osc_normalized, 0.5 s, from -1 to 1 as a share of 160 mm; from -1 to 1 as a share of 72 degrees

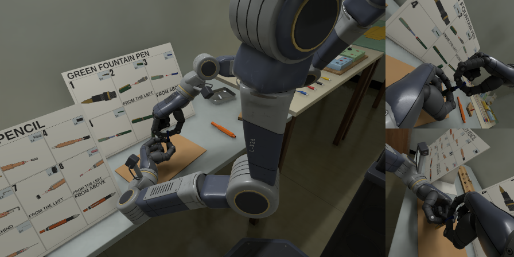R 411 169 117, -8 14 -99, 44 90 9, 0, tips 17 36 105, 21 53 107, 7 45 62, -10 43 56, -22 42 51. L 408 159 97, 4 -100 6, -99 -3 11, 0, tips 16 -35 106, 19 -56 108, 6 -45 63, -10 -43 57, -20 -38 54. Base. Camera -101 520 611, 60 -53 -60, -66 -75 0

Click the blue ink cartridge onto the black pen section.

[0.011, 0.006, 0.046, 0.000, 0.000, 0.000, 1.00, 0.000, 0.000, 0.000, 0.000, 0.000, 0.000, 0.000, 0.000, 0.000, 0.000, 0.000, 0.000, 0.000, 0.000, 0.000, 0.000, 0.000, 0.000, 0.000, 0.000, 0.000, 1.00, 0.000, 0.000, 0.000, 0.000, 0.000, 0.000, 0.000, 0.000, 0.000, 0.000, 0.000, 0.000, 0.000, 0.000, 0.000, 0.000, 0.000, 0.000]
